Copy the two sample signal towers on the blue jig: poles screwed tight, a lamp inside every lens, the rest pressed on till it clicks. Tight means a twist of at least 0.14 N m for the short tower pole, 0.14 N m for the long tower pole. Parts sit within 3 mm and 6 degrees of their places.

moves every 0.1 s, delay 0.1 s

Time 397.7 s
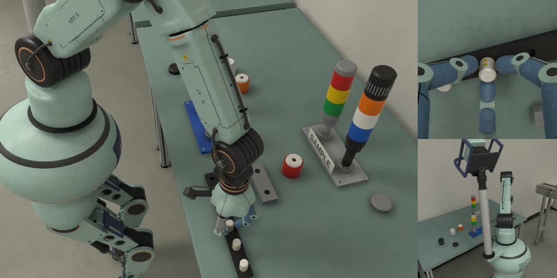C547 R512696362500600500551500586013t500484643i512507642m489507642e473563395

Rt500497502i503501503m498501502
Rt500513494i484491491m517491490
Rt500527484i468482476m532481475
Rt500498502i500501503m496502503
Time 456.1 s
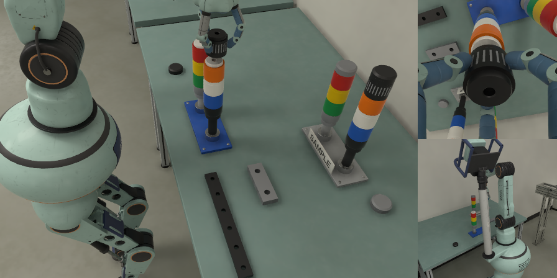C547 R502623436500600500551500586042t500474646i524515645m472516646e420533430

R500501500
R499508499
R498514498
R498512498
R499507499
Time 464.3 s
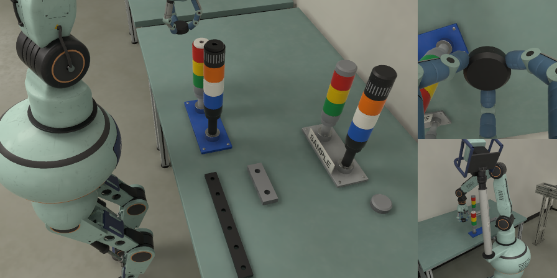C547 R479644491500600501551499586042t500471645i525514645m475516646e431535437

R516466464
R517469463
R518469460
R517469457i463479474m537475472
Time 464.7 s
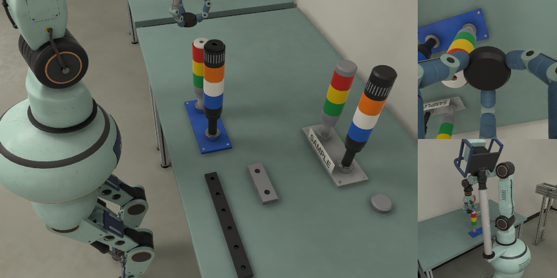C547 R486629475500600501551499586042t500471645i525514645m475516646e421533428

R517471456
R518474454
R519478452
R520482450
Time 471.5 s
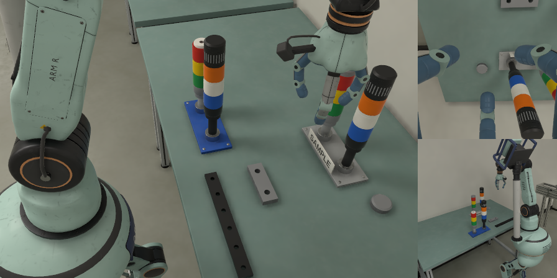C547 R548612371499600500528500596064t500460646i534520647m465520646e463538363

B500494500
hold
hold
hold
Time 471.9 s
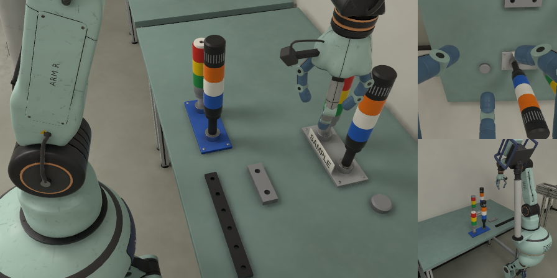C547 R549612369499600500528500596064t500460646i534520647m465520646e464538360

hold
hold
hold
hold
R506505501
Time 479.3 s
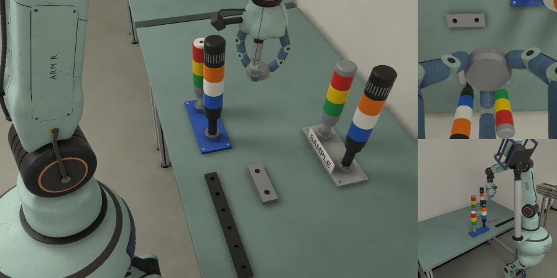C547 R521619414500600500528500596042t500472645i525514646m474515646e452535364

R468477542
R469480545
R470485547
R472490548
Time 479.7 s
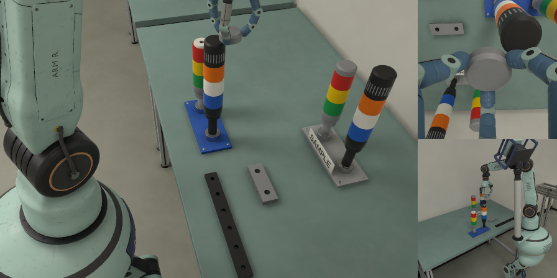C547 R509611430500600500528500596042t500472645i526514646m474515646e451535366

R475499550
R478509551
R483522547
R487532540
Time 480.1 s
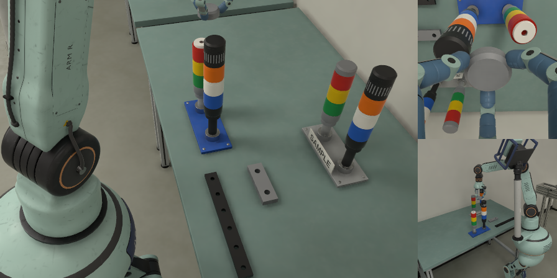C547 R497610450500600500528500596042t500472645i526514646m474515646e454538376

R491539528
R495541518
R498535508
R500527503
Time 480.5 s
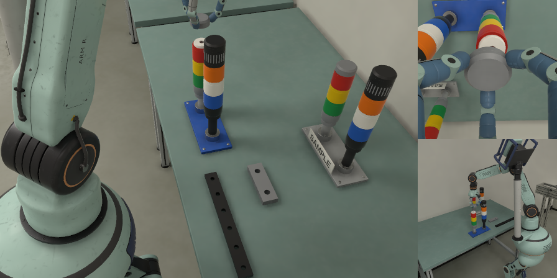C547 R493626463500600500528500596042t500472645i526514646m474515646e458542387

R500515500t500530485m539480473
hold
R500500500
hold
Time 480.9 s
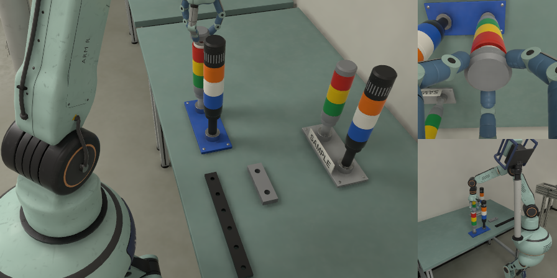C547 R493633464499600500528500596042t500472645i526514646m475516646e459543389

R501501501
R503507502
R505513502
R504512501i460480472
R502508500
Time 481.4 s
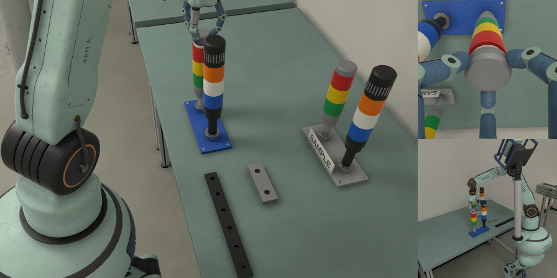C547 R494636464499600501528500596042t500472645i526514646m475516646e460544390

R501505500
R501504500
R501505499
R501505499
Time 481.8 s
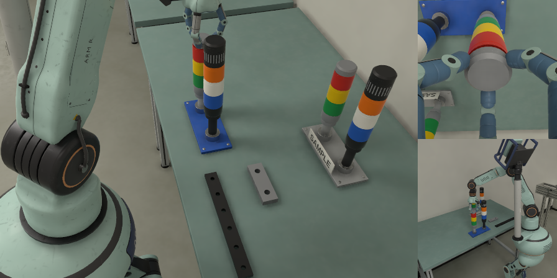C547 R495639464499600500528500596042t500472645i526514646m475516646e460545391

R500504500
hold
hold
R500504499
R500506499
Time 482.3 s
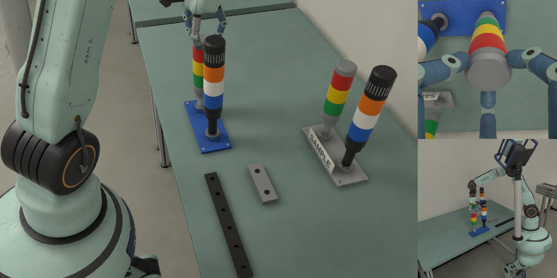C547 R495639464499600501528499596042t500472645i526514646m475516646e460545391

hold
hold
R500506500
R499506500t500529485i460480473
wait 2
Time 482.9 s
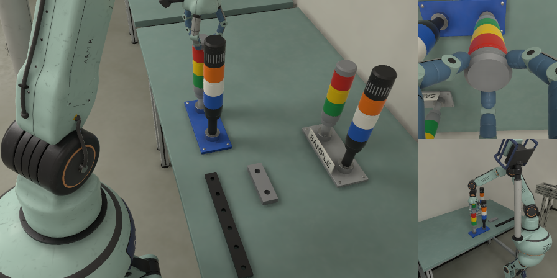C547 R494639464499600501528499596042t500472645i526514646m475516645e460545391

Rt500522490i468484482m531483482
R499505500t500508497i488494496m512494496
Rt500499500i501500500m499500500
R499503500t500497500i502501500m498501500
R499496500498500499500t500495500i504502500m497502500
R499485500t500481501i515509500m486508500
R495470498t500480501i517510500m481510500
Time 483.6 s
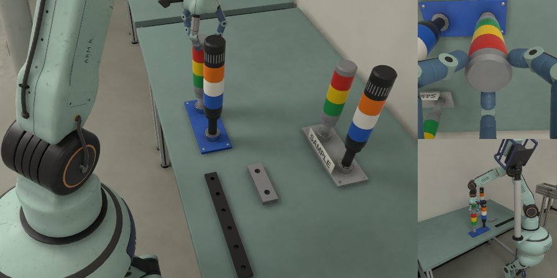C547 R494639464500600500528500596049t500469645i528516646m471518646e460544391

R490460495t500486501i512507500m486507500
R482456494i505503500m494502500
R479463495
R486479498m501499500
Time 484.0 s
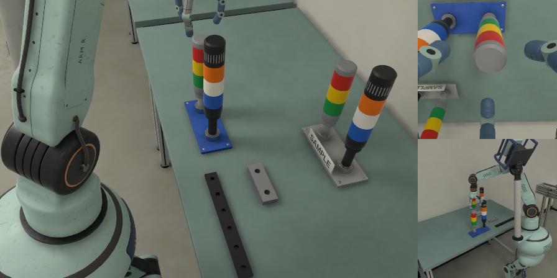C547 R490623463501600500528500596085t500450646i543525646m456526646e456541385

R495494500
hold
hold
hold
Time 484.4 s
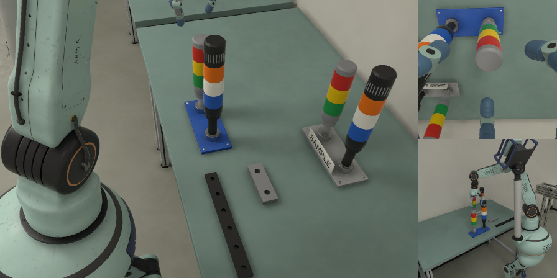C547 R486618462501600499528500596084t500450647i543525646m456525646e454540383

hold
hold
hold
hold
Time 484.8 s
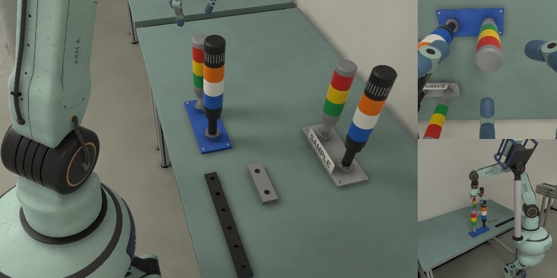C547 R486618462500600499528500596084t500450647i543525646m456525646e454540383

hold
hold
hold
hold
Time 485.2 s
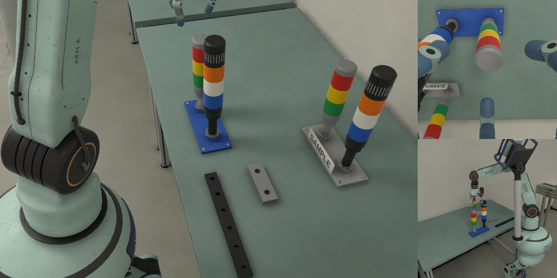C547 R486618462500600499528500596084t500450647i543525646m456525646e454540383

done
